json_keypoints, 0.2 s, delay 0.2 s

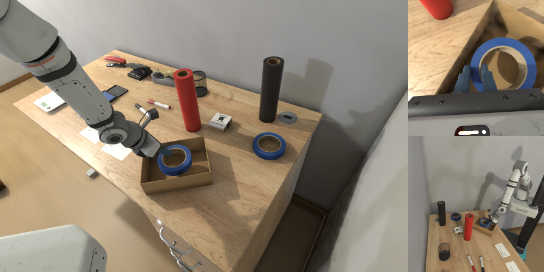R 281 510 805, 42 29 -86, 57 -82 1, 19. Camera 404 -9 1369, 2 70 -71, 98 -14 -11
{"arm": {"points": [229.6, 475.5, 908.1, 269.4, 526.2, 805.0, 291.7, 494.0, 805.3]}}

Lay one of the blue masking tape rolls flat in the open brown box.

{"arm": {"points": [229.6, 475.4, 864.4, 274.9, 518.4, 761.5, 286.3, 502.0, 761.6]}}
